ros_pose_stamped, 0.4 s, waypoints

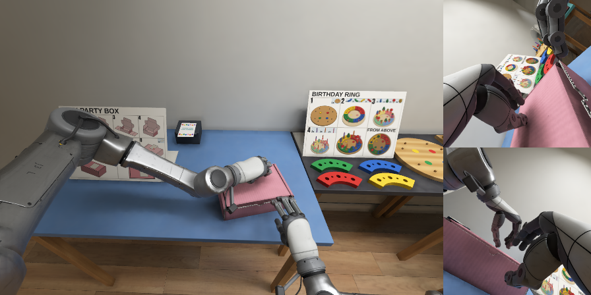R 439 -170 892, 83 14 -53, 53 9 85, 48, tips 13 19 134, 25 83 136, 7 83 135, -11 84 132. L 579 -139 906, 52 -34 -78, -23 83 -51, 15, tips 16 -35 135, 25 -66 135, 7 -66 135, -11 -67 131. Base. Head 0 41. Camera 138 -1 1427, 75 0 -66, 0 -100 0
right_pose: {position: {x: 0.4385, y: -0.1705, z: 0.8916}, orientation: {x: 0.565, y: 0.669, z: 0.368, w: 0.313}}
right_gripper: {position: 0.0482}
right_thumb: {thumb_x: 0.0133, thumb_y: 0.0187, thumb_z: 0.1343}
right_index: {index_x: 0.0249, index_y: 0.0831, index_z: 0.1355}
right_middle: {middle_x: 0.0067, middle_y: 0.0831, middle_z: 0.1355}
right_ring: {ring_x: -0.0112, ring_y: 0.0836, ring_z: 0.1316}
left_pose: {position: {x: 0.5794, y: -0.1385, z: 0.9056}, orientation: {x: -0.182, y: 0.926, z: -0.229, w: 0.238}}
left_gripper: {position: 0.0153}
left_thumb: {thumb_x: 0.0159, thumb_y: -0.0348, thumb_z: 0.1350}
left_index: {index_x: 0.0247, index_y: -0.0663, index_z: 0.1352}
left_middle: {middle_x: 0.0067, middle_y: -0.0664, middle_z: 0.1353}
left_ring: {ring_x: -0.0112, ring_y: -0.0666, ring_z: 0.1309}
base: {forward: 0.0000, left: 0.0000, turn_left: 0.000}
head: {pan: 0.001, tilt: 0.722}

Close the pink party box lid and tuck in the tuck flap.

right_pose: {position: {x: 0.4385, y: -0.1705, z: 0.8917}, orientation: {x: 0.565, y: 0.669, z: 0.369, w: 0.314}}
right_thumb: {thumb_x: 0.0136, thumb_y: 0.0188, thumb_z: 0.1344}
right_index: {index_x: 0.0250, index_y: 0.0829, index_z: 0.1355}
right_middle: {middle_x: 0.0067, middle_y: 0.0838, middle_z: 0.1356}
right_ring: {ring_x: -0.0111, ring_y: 0.0840, ring_z: 0.1316}
left_pose: {position: {x: 0.5777, y: -0.1383, z: 0.8997}, orientation: {x: -0.182, y: 0.927, z: -0.229, w: 0.236}}
left_gripper: {position: 0.0200}
left_thumb: {thumb_x: 0.0149, thumb_y: -0.0300, thumb_z: 0.1349}
left_index: {index_x: 0.0247, index_y: -0.0664, index_z: 0.1351}
left_middle: {middle_x: 0.0066, middle_y: -0.0666, middle_z: 0.1353}
left_ring: {ring_x: -0.0112, ring_y: -0.0664, ring_z: 0.1308}
